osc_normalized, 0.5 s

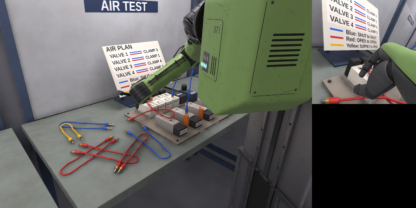R 221 -553 957, 8 -48 -87, -39 -82 42, 4, tips 19 30 125, 21 64 125, 6 33 91, -12 73 122. Base. Camera 307 394 1361, -16 -91 -39, -98 17 0

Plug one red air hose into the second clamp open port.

[-0.003, 0.002, -0.131, 0.000, 0.000, 0.000, 0.92, 0.000, 0.000, 0.000, 0.000, 0.000, 0.000, 0.000, 0.000, 0.000, 0.000, 0.000, 0.000, 0.000, 0.000, 0.000]
